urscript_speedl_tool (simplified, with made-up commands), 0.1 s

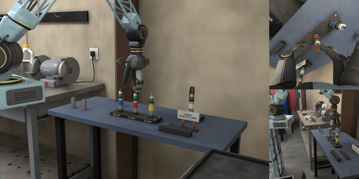R 10 290 1408, 0 100 0, -27 0 96, 27, tips 0 -23 176, 30 125 157, 0 27 179, -30 122 159. Camera 449, 0 20 98, 100 0 0

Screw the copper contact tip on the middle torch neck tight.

speedl(in_tool([-0.027, 0.120, 0.005, 0.00, 0.00, 0.00]), a=5)
rq_move(222)
set_thumb([0.000, 0.000, 0.000])
set_index([0.000, 0.000, 0.000])
set_middle([0.000, -0.010, -0.002])
set_ring([0.000, 0.000, 0.000])
